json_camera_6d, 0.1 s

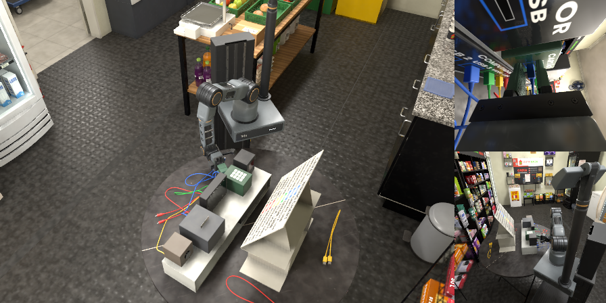R -14 104 1845, 45 64 -62, 1 -70 -71, 22. Base. Camera 1535, 1 -70 -72
{"arm": {"position": [-0.014, 0.104, 1.845], "rotation": [0.894, -0.311, 0.323, 0.013, -0.702, -0.712], "gripper": 0.022}, "base": [0.000, 0.000, 0.000]}

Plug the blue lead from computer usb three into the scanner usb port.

{"arm": {"position": [-0.015, 0.096, 1.852], "rotation": [0.892, -0.315, 0.325, 0.014, -0.699, -0.715], "gripper": 0.022}, "base": [0.000, 0.000, 0.000]}
